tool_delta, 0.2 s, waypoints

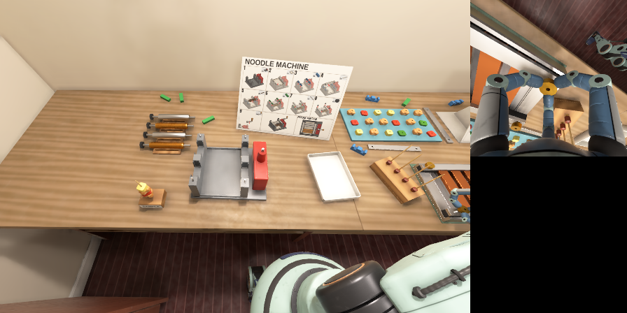R 752 643 196, -1 100 1, -100 -1 -5, 21, tips 0 -18 131, 15 9 131, -17 10 131. Base. Head 0 57. Camera 696, 0 84 54, 100 0 0

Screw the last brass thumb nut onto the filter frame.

R499502504500500500485t500506497i493497497m511494493 B500500500
